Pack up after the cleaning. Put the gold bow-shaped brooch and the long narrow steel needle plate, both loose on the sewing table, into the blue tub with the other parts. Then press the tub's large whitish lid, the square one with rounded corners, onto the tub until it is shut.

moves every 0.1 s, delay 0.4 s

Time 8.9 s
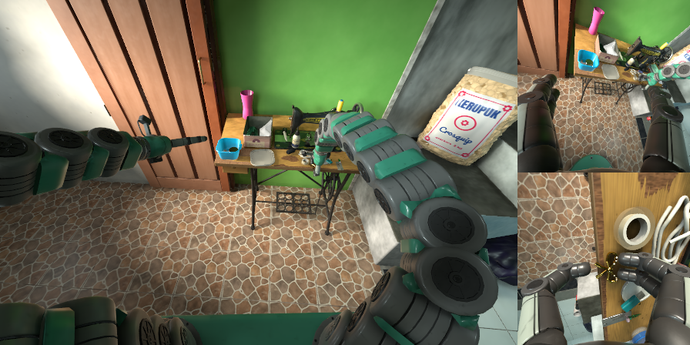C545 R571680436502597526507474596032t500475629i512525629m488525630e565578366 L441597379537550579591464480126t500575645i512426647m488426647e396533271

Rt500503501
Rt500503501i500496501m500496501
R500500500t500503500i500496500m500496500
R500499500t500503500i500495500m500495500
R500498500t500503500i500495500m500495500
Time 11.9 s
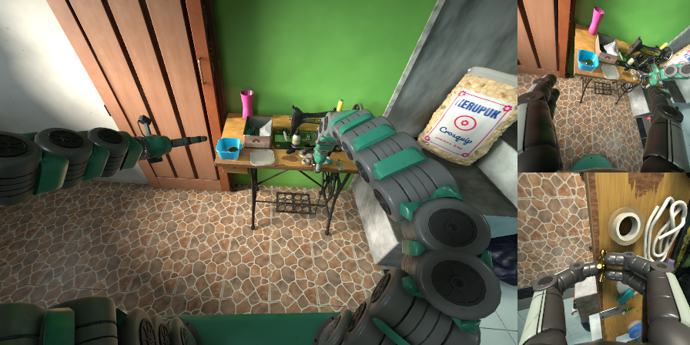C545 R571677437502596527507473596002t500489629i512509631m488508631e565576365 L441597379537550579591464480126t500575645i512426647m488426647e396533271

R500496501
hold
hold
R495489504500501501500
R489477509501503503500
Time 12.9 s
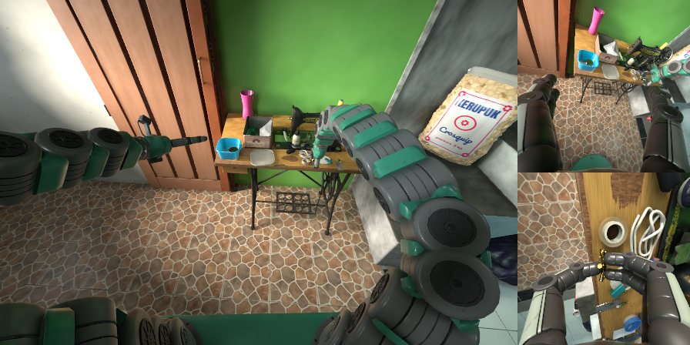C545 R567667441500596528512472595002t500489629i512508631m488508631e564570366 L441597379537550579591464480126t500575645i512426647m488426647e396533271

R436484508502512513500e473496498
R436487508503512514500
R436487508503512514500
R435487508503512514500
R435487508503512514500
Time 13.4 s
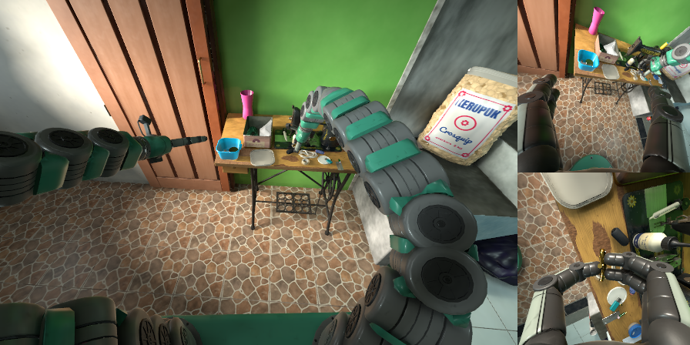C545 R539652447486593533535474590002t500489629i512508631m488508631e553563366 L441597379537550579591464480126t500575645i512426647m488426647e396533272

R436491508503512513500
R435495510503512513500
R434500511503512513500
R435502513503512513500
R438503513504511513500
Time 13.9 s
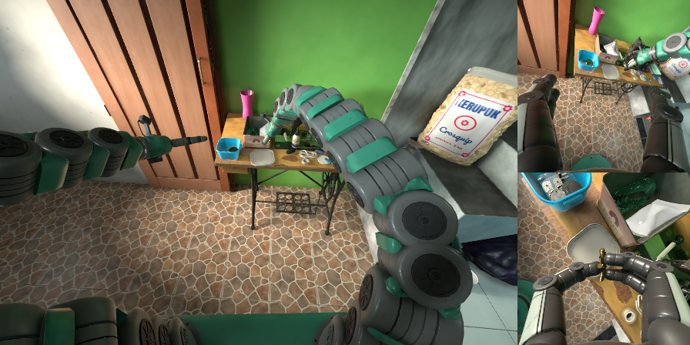C545 R504645452472586542560481578002t500489629i512508631m488508631e536562365 L441597379537550579591464480126t500575645i512426647m488426647e396533271

R443504511504510512500
R452503510503509510500t500502500i500497498
R460502507503507508500
R471500506503505505500
R480501504502503503500
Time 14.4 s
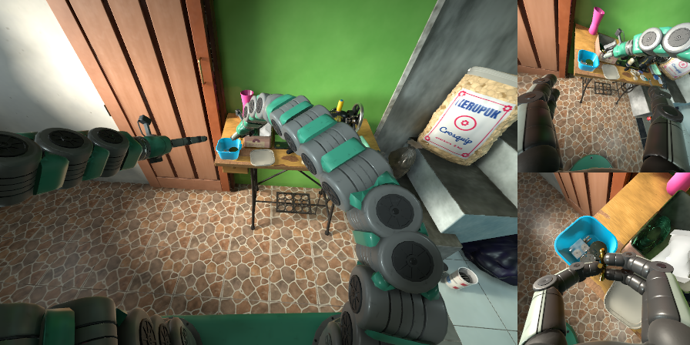C545 R474645458464578551576493564002t500489629i512508631m488508631e522567367 L441597379537550579591464480126t500575645i512426647m488426647e396533271

R491500503501502502500
R497500501
hold
R500500500501500500500t500503498i500497499m500497499
hold
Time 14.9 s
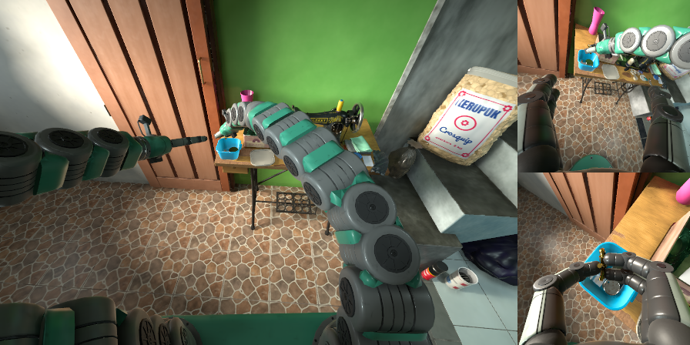C545 R458646461461572557583500556002t500488630i512508630m488508631e511572368 L441597379537550579591464480126t500575645i512426647m488426647e396533271

hold
R500509501
R501518502
R501523502
R501523502
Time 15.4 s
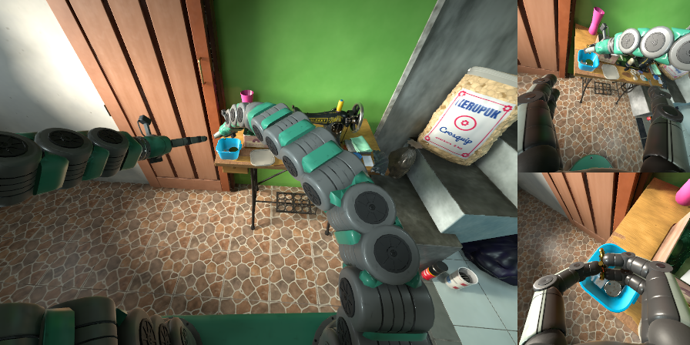C545 R457646461461572558583500556001t500489630i512507630m488507631e510572368 L441597379537550579591464480126t500575645i512426647m488426647e396533271

R500524502
R500524502
R501520502
R501515501i500499499m500498499
R500507501500500500500t500501500i500499500m500499500
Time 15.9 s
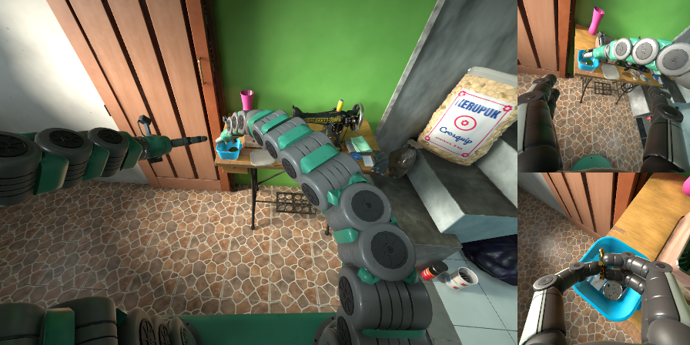C545 R457656462461572558583500556001t500489630i512507630m488507631e510578370 L441597379537550579591464480126t500575645i512426647m488426647e396533271

Rt500499500i500501500m500501500
Rt500498500i500501500m500502500
Rt500498500i500502500m500502500
Rt500496500i500506500m500506500
Rt500491500i500511500m500511500
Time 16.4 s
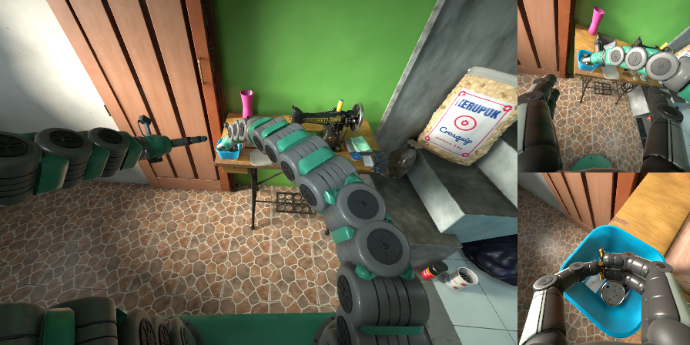C545 R458664463461572557583500556001t500488630i512507630m488507631e510585372 L441597379537550579591464480126t500575645i512426647m488426647e396533271

Rt500486500i500515500m500515499
Rt500490500m500513500
Ri500508500m500508500
hold
hold
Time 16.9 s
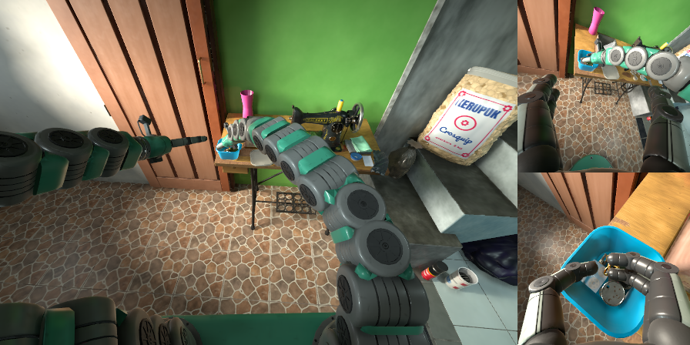C545 R458664463461572558583500556020t500480630i512517630m488517631e510585372 L441597379537550579591464480126t500575645i512426647m488426647e396533271

Rt500500499
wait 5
R501499500
R502492498
R502482497
R503474495e505483492
R504471494
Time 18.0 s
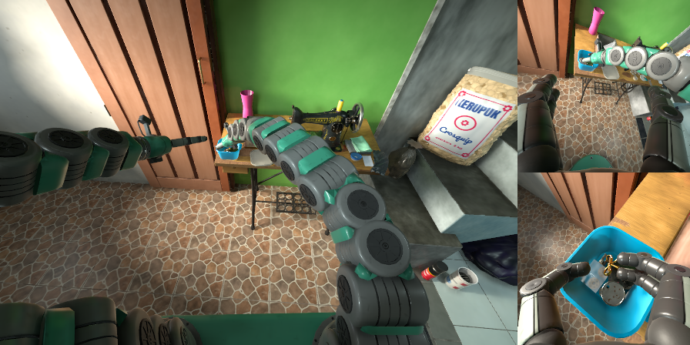C545 R458664463461572558583500556033t500474629i512525630m488525631e510585372 L441597379537550579591464480126t500575645i512426647m488426647e396533271

R504471494
R503474495 L500500500
R502481497
R502488498
R501494499
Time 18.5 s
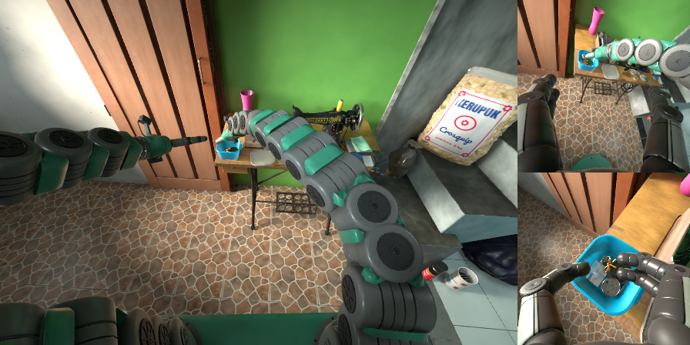C545 R459651460461572558583500556033t500474629i512525630m488525631e512575368 L441597379537550579591464480126t500575645i512426647m488426647e396533271

hold
hold
Rt500498503i500502502m500502502
Rt500489510i500512510m500512510
Rt500472517i500530517m500530517
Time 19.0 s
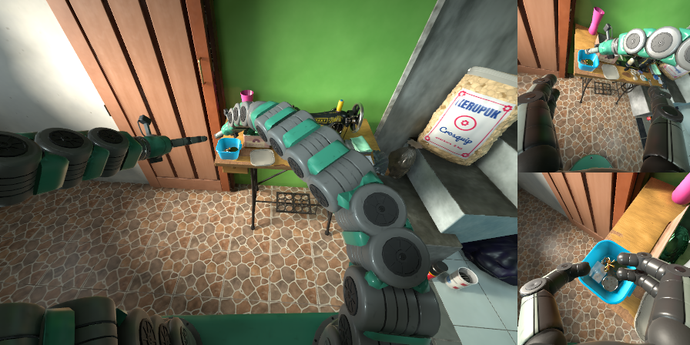C545 R460645459461572558583500556033t500474629i512525630m488525631e512571366 L441597379537550579591464480126t500575645i512426647m488426647e396533271

Rt500462515i500538515m500538515
Rt500465507i500533507m500533507
Rt500478501
Rt500488498i500512498m500511498
hold
Rt500497499
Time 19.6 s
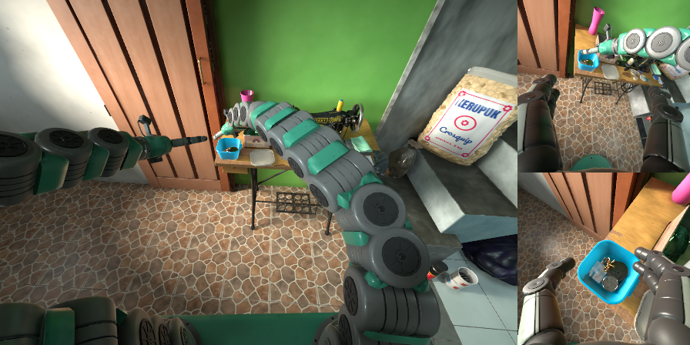C545 R460645459461572558583500556097t500443647i512558648m488558648e512571366 L441597379537550579591464480126t500575645i512426647m488426647e396533271

hold
Rm500501500e498496501
hold
Re495493501
hold
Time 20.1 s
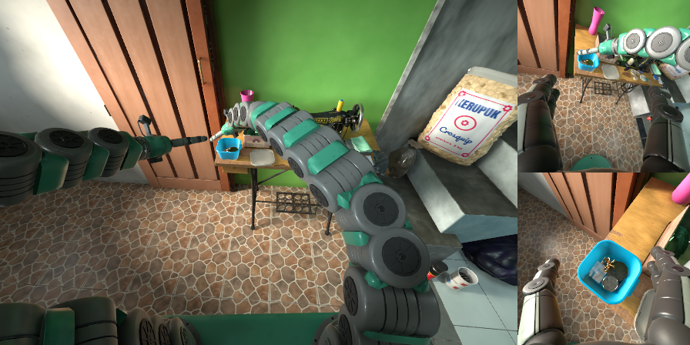C545 R460645459461572558583500556126t500425646i512574646m488573647e512571366 L441597379537550579591464480126t500575645i512426647m488426647e396533271

Re495493501
hold
hold
R507500496501499498500e500492498
R518501492502498495500e503486494
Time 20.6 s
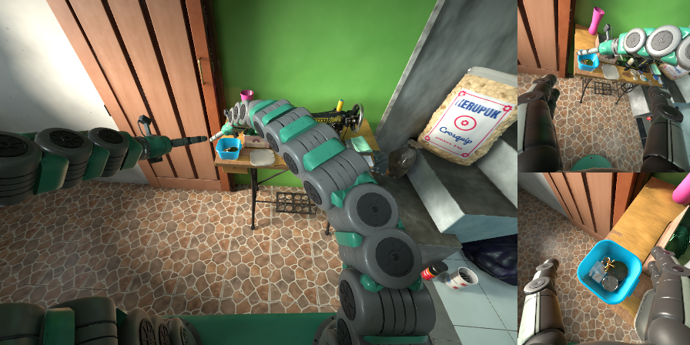C545 R461645459461572558583500556126t500425645i512574646m488574647e511569366 L441597379537550579591464480126t500575645i512426647m488426647e396533271

R534502487503497492500
R547501484504496489500
R557503480505496486500
R562502477506495484500
R565504476506495483500
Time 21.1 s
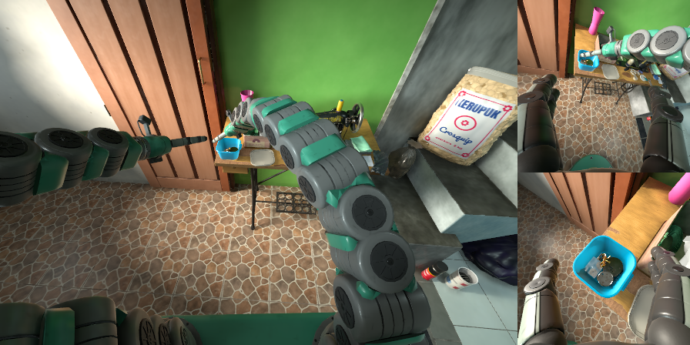C545 R468645457463572559581493559126t500425645i512574646m488574647e512563364 L441597379537550579591464480126t500575645i512426647m488426647e396533271

R566502477506495483500
R567503477505495483500
R567502477505494483500
R568506480505494483500
R568511485506495483500
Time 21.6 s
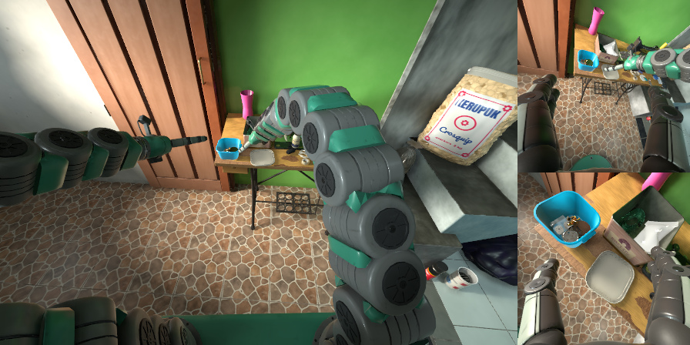C545 R496646446475573564571469563126t500425645i512574646m488574647e525554358 L441597379537550579591464480126t500575645i512426647m488426647e396533271

R569516490506495484500
R568520496506495484500
R567524497505495484500
R566523499506495484500
R566522499506494484500
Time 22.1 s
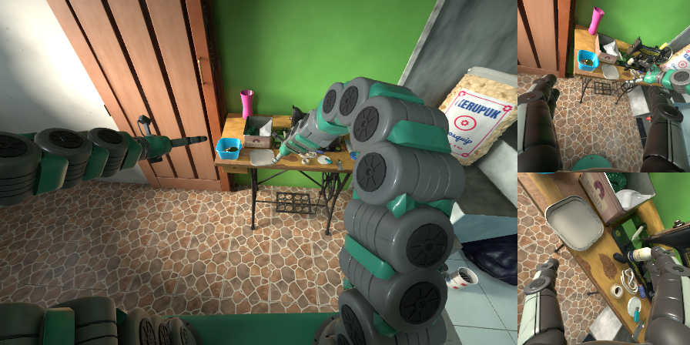C545 R535650436489569571549442565126t500425645i512574646m488574647e555551350 L441597379537550579591464480126t500575645i512426647m488426647e396533271

R565522499506495484500
R564523498506495485500e540526501
R562524497506495486500
R555524495505496488500
R545525491504497491500
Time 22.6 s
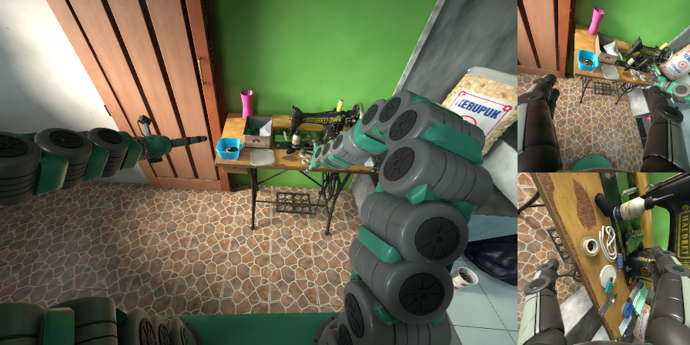C545 R567661435499564577526426562126t500425645i512574646m488574647e575561351 L441597379537550579591464480126t500575645i512426647m488426647e396533271

R534527487
R527527485501500498500
R519522486
R513517490
R507510494
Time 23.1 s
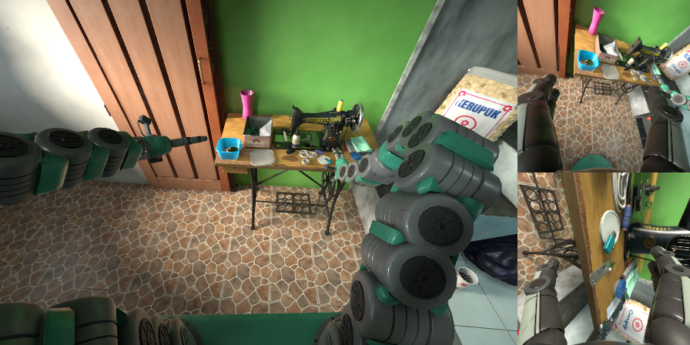C545 R597675432505556583505417556126t500425645i512574646m488574647e599578350 L441597379537550579591464480126t500575645i512426647m488426647e396533271

R503504497
hold
hold
R500501501
R497508503
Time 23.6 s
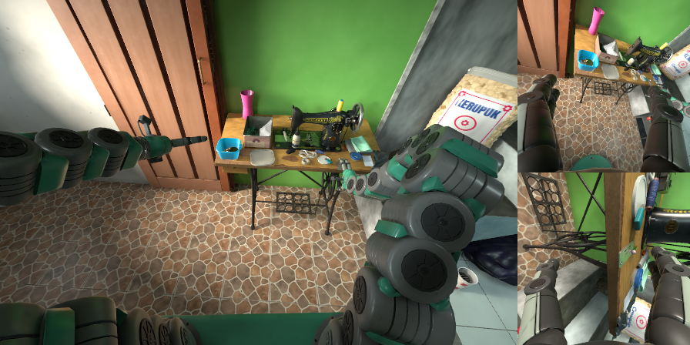C545 R603683427506556583504417556126t500425645i512574646m488574647e606585348 L441597379537550579591464480126t500575645i512426647m488426647e396533271

R494515504
R495517503
R497515502
R498510503
R499505506
R500502507
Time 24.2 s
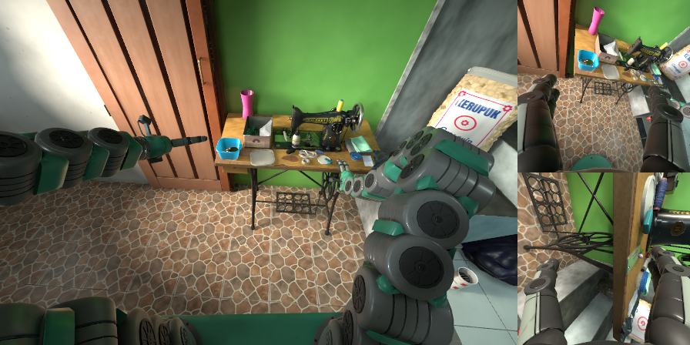C545 R602688429506556583504417556126t500425645i512574646m488574647e604589351 L441597379537550579591464480126t500575645i512426647m488426647e396533271

R500501508
R500500508
R501499507
R501499500
R502499492
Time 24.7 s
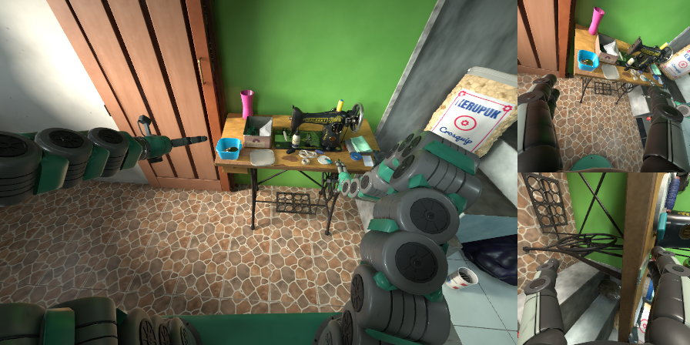C545 R601691431506556583504417556126t500425645i512574646m488574647e603592353 L441597379537550579591464480126t500575645i512426647m488426647e396533271

R502499488
R502500488
R501501488
R501502489
R501504493
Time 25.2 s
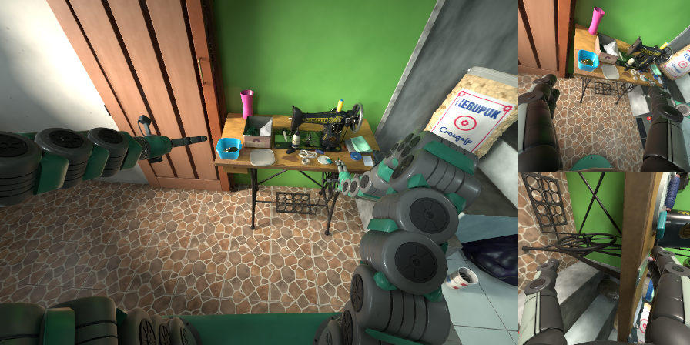C545 R602690431506556583504417556126t500425645i512574646m488574647e603592353 L441597379537550579591464480126t500575645i512426647m488426647e396533271

R501506497
R500505497
R500502494i500498501
R501501493
R501501493i500496502m500496502
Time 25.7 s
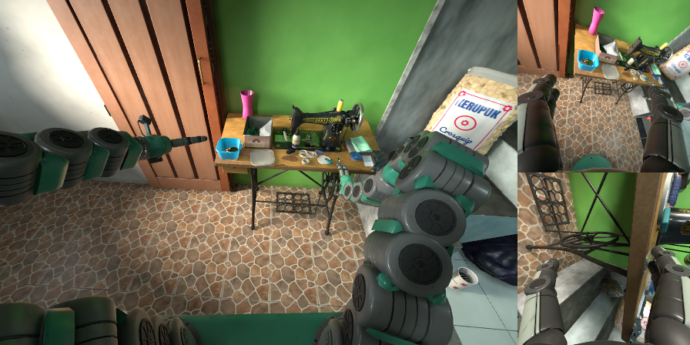C545 R602691426506556583504417556126t500425645i512575646m488575646e606592350 L441597379537550579591464480126t500575645i512426647m488426647e396533271

R501501493i500496502
R501500493i500495502m500495502
R501494495i500495502m500495502
R501488498i500495502m500495502
R500489500
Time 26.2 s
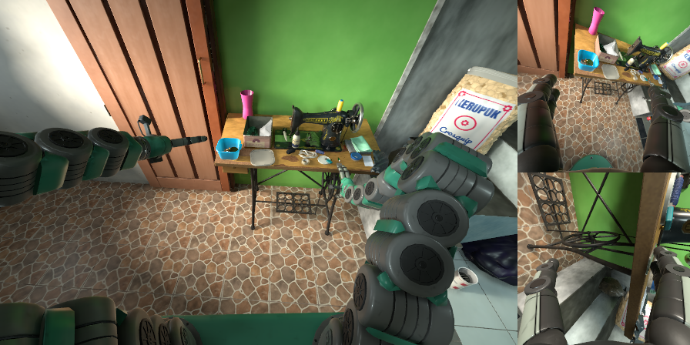C545 R602692423506556583504417555126t500425645i512577646m488577646e607592349 L441597379537550579591464480126t500575645i512426647m488426647e396533271

Ri500501500m500501500
Ri500502499m500502499
hold
Rt500503500i500498499m500498499
R500497502502500500500t500505500i500496500m500496500
